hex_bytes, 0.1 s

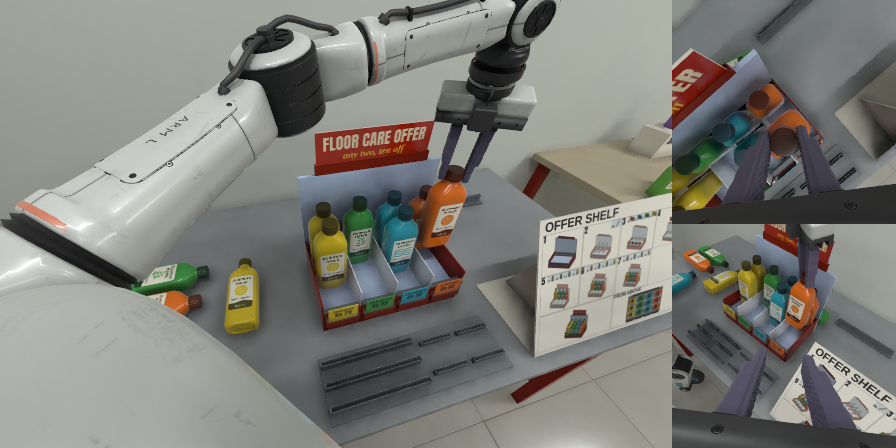R 438 179 220, -56 67 49, 66 0 75, 44. L 235 275 455, 6 98 19, 95 0 -30, 32. Base. Head 36 42. Camera 593, 0 67 74, 100 0 0

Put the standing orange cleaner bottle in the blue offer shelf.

800800800800800800A738097F9844809816802FFF800800800800800
